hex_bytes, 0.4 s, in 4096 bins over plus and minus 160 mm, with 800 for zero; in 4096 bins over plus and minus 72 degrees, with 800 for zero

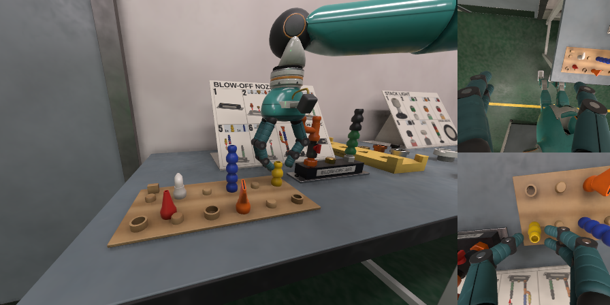R 109 104 315, 0 100 0, -98 0 -20, 32, tips 0 -25 145, 12 25 146, -12 25 146. L -335 -174 192, 0 100 0, 96 0 27, 126, tips 0 75 145, 12 -74 147, -12 -74 147. Base. Head -16 15. Camera 163, 0 26 97, 100 0 0

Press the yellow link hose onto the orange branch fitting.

8028018D5800800800B8C8007F97FA8008037FA8008027FA800800800800800800000800800800800800800800800800800800800800800
